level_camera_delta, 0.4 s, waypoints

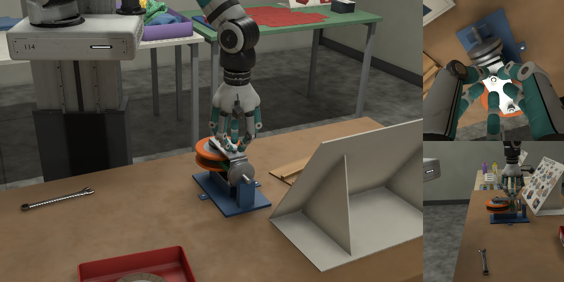R 58 522 1037, 0 100 0, -57 0 82, 29, tips 0 -23 146, 21 -7 146, 13 18 146, -13 18 147, -21 -7 146. Camera 664, 0 45 89, 100 -1 0

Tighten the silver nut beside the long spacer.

R500508499500500500493t500504499i496501499m498497499r503495499l504501499
